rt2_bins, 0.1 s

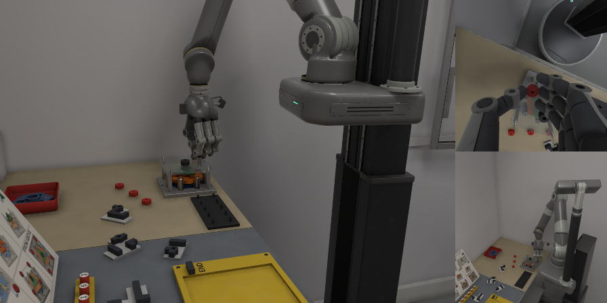R 369 -212 96, 0 0 -100, -48 88 0, 20, tips 0 -20 174, 30 18 176, 0 24 178, -30 19 176. Base. Camera 500 1081 467, -16 -95 -28, -99 16 2

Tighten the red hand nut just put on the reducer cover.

0 128 128 128 128 128 84 246 128 128 128 128 128 128 128 128 128 128 128 128 128 128 128
